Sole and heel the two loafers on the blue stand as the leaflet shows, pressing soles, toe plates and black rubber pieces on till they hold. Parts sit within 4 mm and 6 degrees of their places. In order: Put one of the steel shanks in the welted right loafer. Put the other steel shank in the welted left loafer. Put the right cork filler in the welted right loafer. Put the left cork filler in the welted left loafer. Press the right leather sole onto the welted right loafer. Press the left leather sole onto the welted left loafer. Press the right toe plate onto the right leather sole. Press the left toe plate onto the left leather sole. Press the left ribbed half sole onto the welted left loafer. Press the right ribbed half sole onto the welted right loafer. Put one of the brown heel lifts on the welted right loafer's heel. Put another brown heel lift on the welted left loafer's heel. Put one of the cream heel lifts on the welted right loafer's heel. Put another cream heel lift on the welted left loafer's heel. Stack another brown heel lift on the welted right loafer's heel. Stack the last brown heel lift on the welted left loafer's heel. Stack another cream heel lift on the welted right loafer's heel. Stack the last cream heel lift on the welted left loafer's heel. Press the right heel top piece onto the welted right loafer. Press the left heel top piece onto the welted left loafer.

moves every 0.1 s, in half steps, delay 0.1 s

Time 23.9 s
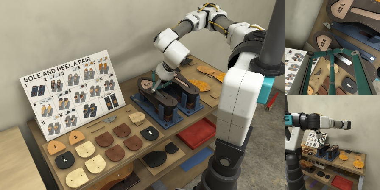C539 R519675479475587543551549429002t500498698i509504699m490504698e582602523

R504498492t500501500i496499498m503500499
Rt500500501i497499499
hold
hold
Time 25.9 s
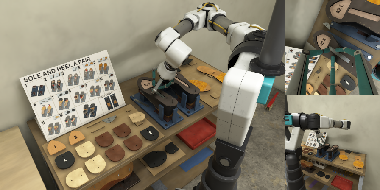C539 R520672476475587542551549429023t500484699i515509700m484510700e580601523

Rm502498499
hold
hold
R496488495509482485500t500494500i505503500m495503500e484468495
R494478495519464470500t500488500i510505500m490506500e456426489
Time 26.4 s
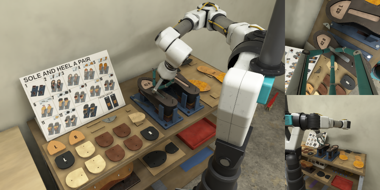C539 R521671476475587543553549431023t500482699i516509700m485509699e579600523

R491470495525450458500t500484500i513508500m486508500e440402478
R491472495526446452500t500484500i514508500m485508500
R491474495523446452500t500484500i515509500m485508500e447412468
R491478495522448450500t500484500i515509500m485509500e445410462
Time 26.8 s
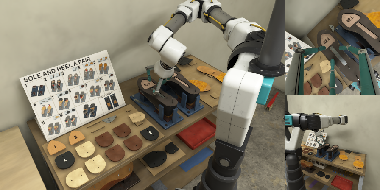C539 R519667476484586549583539459065t500461699i533519700m467519699e568585518

R486480495522448450500t500483500i515509500m485509500e445420459
R484484495521448448500t500483500i515509500m485509500e448440459
R482490496518448448500t500483500i515508499m485509500e451444457
R479490496517448446500t500484500i515508499m485509500e452448454
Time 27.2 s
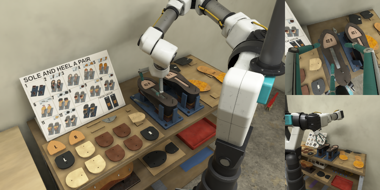C539 R518664476492583555598517488105t500441700i550529700m449529700e559574512

R481494495515450445500t500484500i515508500m485508500e451464457
R479498493513450445500t500484500i515509500m485508500
R479502496511452443500t500483500i515509500m485508500
R479504496511452443500t500483500i515509500m485509500
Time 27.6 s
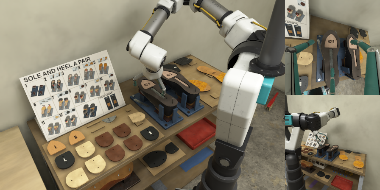C539 R514663476501579562597484518150t500419700i570541700m429540700e550567504

R482508496510452441500t500488500i511506500
R484512495507452441500m495503500
R486516495506454439500
R491520495505456438500e453500453
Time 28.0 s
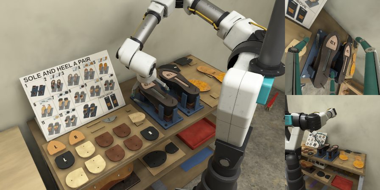C539 R512665477511572568573447544175t500403700i584548700m416548700e539569495

R492524496505458438500e453490446
R496526501503458439500e459500454
R502534509502466448500e469514471
R508540519500474457500e481526489
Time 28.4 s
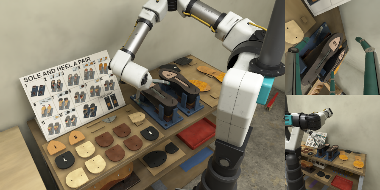C539 R511669477518566573541428556175t500403700i584548700m416548700e533568488

R513546530500484474500e494528505
R516544533e505528519
R522540531
R528534526
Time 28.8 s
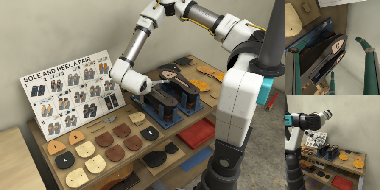C539 R513677483521563575524423558175t500403700i584548700m416548700e530573487

R530524522
R528514519
R522508516
R519504511e519512528
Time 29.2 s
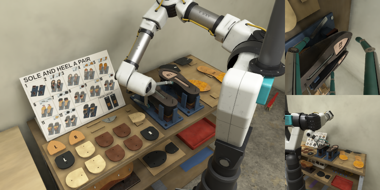C539 R518681487521563575524423559175t500403700i584548700m416548700e533576492

R512502506
R507500502
R503500500500500500500
hold
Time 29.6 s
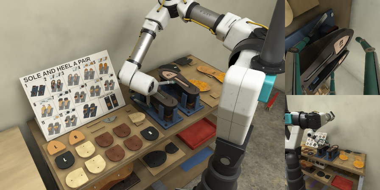C539 R520682489521563575524423559175t500403700i584548700m416548700e535577494

hold
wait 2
R500500497
R502500499
R502502499
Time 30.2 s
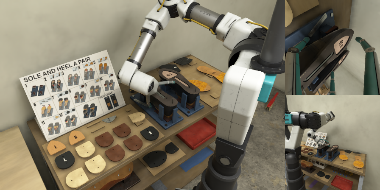C539 R520682489521563574524423559175t500403700i584548700m416548700e535577494

R502502499
R500502497
R500502497
R500502497
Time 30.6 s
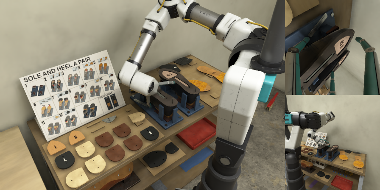C539 R520683489521563575524423559175t500403700i584548700m416548700e535578494

R500502497
hold
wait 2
R500498500t500499499
R497496502
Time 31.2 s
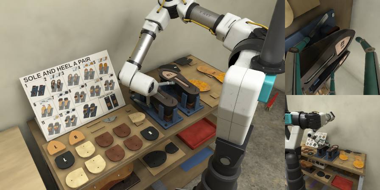C539 R520683489521564574524423559175t500405700i584548700m416548700e535578494

R495496504t500498499
R491496505
R490498503t500500501
R487498503
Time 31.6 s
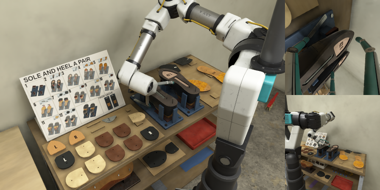C539 R519683490521563574524423559175t500403699i584548700m416548700e535578494

R487498503t500501500
R487498503
R485498504
R485498507
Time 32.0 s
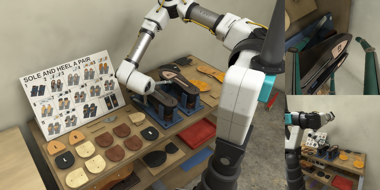C539 R516683491521563574524423559175t500404699i584548700m416548700e535578494

R485498509
R486498511
R486498511t500499500
R486496511
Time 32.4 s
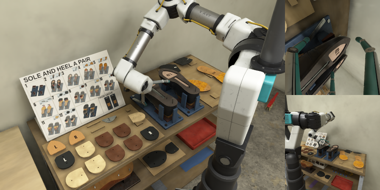C539 R513683493521563574524423559175t500404699i584548700m416548700e535578494

R486496508
R489498506
R494498502
hold
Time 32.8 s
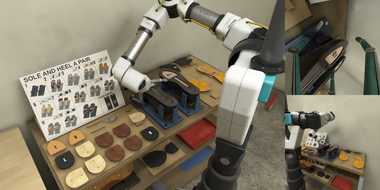C539 R511683495521563574524423559175t500403699i584548700m416548700e535578494

hold
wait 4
R502496493
R507496487
R515494481
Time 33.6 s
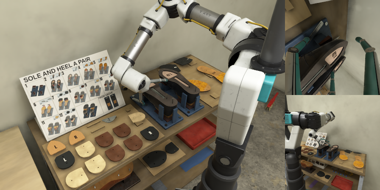C539 R511683494521563574524423559175t500403699i584548700m416548700e535578494

R522496476
R528496478
R529498482
R528500491
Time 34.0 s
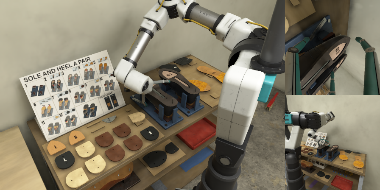C539 R516683491521563575524423559175t500403699i584548700m416548700e535578494

R523500500
R514500505
R506500505
hold
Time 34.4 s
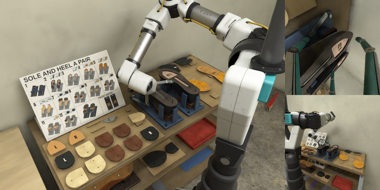C539 R519683491521563575524423559175t500403699i584548700m416548700e536578495

R500498500
hold
hold
hold
hold
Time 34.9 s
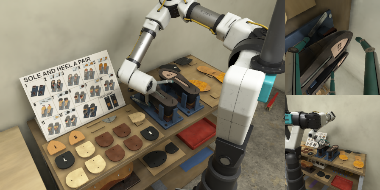C539 R518683492521563574524423559175t500403699i584548700m416548700e536578495

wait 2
R496498501
R492498506
R489498509
R486498508
R486498508
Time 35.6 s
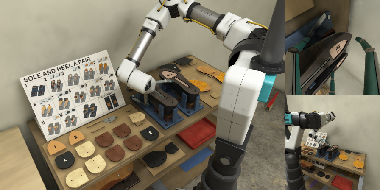C539 R517683493521563574524423559175t500403699i584548700m416548700e536578496

R486498508
R486498508
R486498508
R486498508
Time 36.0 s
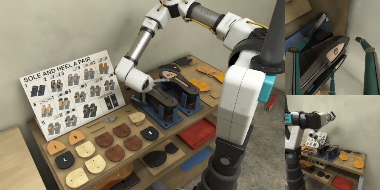C539 R514683495521564574524423559175t500404700i584548700m416548700e536577496

R486498508
R486498508
R488498507
R491498505
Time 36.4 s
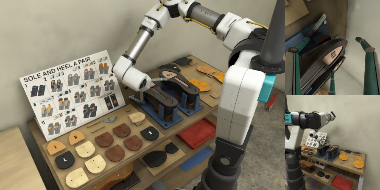C539 R512683497521563574524423559175t500404700i584548700m416548700e536577496

hold
R497498500
hold
hold
hold
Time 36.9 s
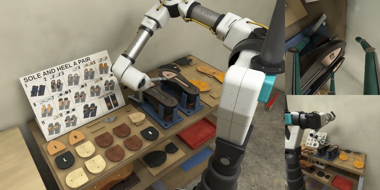C539 R511683497521564574524423559175t500404700i584548700m416548700e536577496

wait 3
R496498501
R490496503
R486496505
R485498507
R486498508
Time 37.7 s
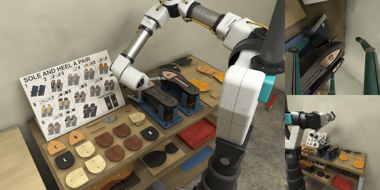C539 R509683498521563574524423559175t500403699i584548700m416548700e536577496

R486498508
R486498508
R486498508
R486498508
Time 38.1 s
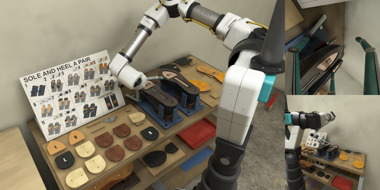C539 R507683500521563574524423559175t500403699i584548700m416548700e536578496

R486496508
R488498507
R486498505
R485498507
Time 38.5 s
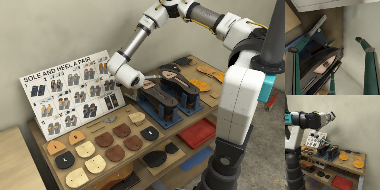C539 R504683502521563574524423559175t500403700i584548700m416548700e536578495

R485496507
R486498508
R488498507
hold
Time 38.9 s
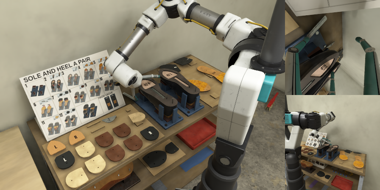C539 R502683504521563574524423559175t500403699i584548700m416548700e536578495

R496498501
hold
hold
hold
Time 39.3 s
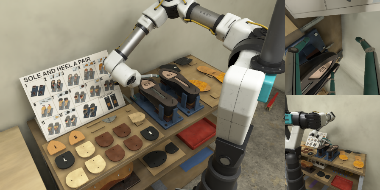C539 R501683504521563574524423559175t500403700i584548700m416548700e536578495

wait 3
R503470490
R502444483500502503500
R503420478499510511500
R503418478496520524500
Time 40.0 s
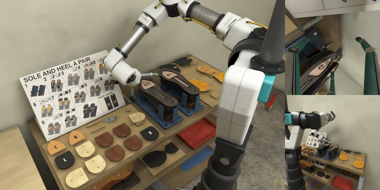C539 R501678503521564574525423559175t500403699i584548700m416548700e538573496

R498432474491532537500e540456522
R497452470488542547500
R496470462487548548500
R496480462485552549500
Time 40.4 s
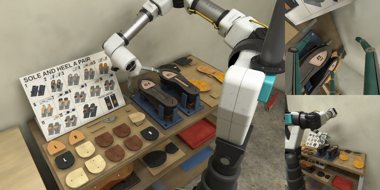C539 R500668498519572567553435555175t500403699i584548700m416548700e544567500

R495486464486554547500
R496488465486556547500
R496490465484558545500
R496492465485560542500
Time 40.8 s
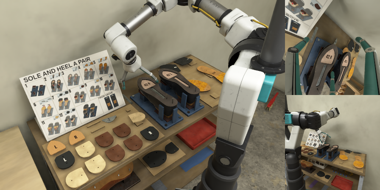C539 R499666492517581556580456540175t500403699i584548700m416548700e548568503

R495492468482562539500
R495494468483562536500
R497494470481562535500e534510524
R497494470482564532500e533508523
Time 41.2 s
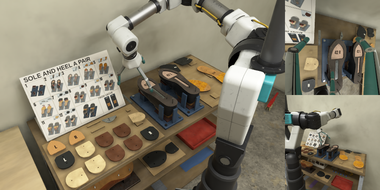C539 R498666485513591540598484506175t500403699i584548700m416548700e555570509

R497494470482566529500
R495496468480566526500
R495498468480566523500
R497500470479568522500
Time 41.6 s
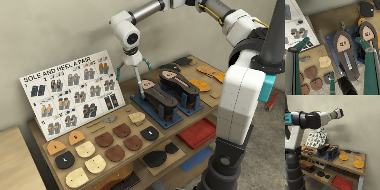C539 R497666479509597525595499468175t500403699i584548700m416548700e560572512

R495502468478568517500
R495502468477570516500
R495504468477570513500e529518518
R497508467477570510500
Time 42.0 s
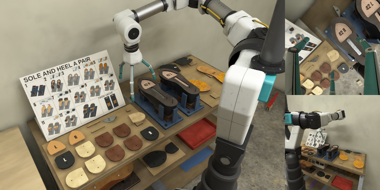C539 R496666474506599511577502436175t500403699i584548700m416548700e564575515

R497512467477570506500
R496518465475570504500
R495526468473570501500
R497538470474566500500
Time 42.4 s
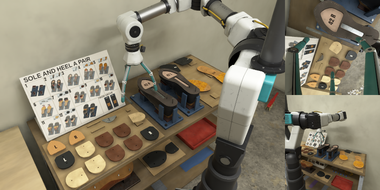C539 R495669467502600493539493408175t500403699i584548700m416548700e568580518

R498566474482548499500
R498594481490526500500
R499606488494510499500e491554502
R499600493e489546499
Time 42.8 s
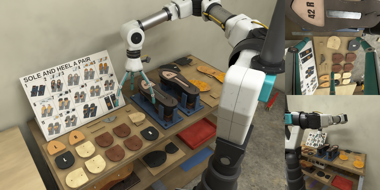C539 R494679462499598483514483402175t500403699i584548700m416548700e569586519

R500582497e490538497
R502564496501500502500e493532498
R500544497
R500530497
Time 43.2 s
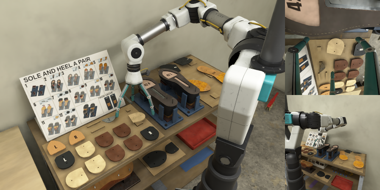C539 R494695462499598481512481403175t500403699i584548700m416548700e566593518

R500516497
R503510498
hold
R502502499
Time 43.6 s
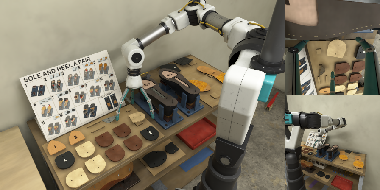C539 R494699462499598482512482402175t500403699i584548700m416548700e566596518

hold
hold
hold
R500498497
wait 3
R502500499
R502502499
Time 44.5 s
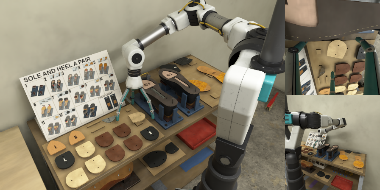C539 R494700462499598482513482402175t500403699i584548700m416548700e566596518

hold
R500502497
R500502497
hold
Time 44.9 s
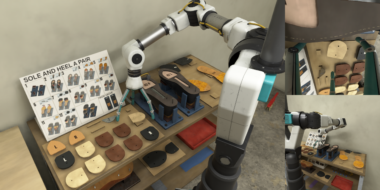C539 R494701462499598482512482402175t500403699i584548700m416548700e566596518

hold
hold
R497498502
R492496509
R488496514
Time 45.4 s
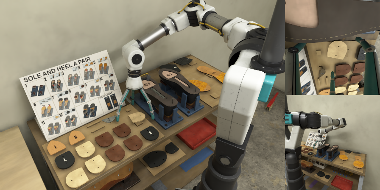C539 R494701463499598482513482402175t500403699i584548700m416548700e566597518

R488496514
R488496514
R488496514
R488498514
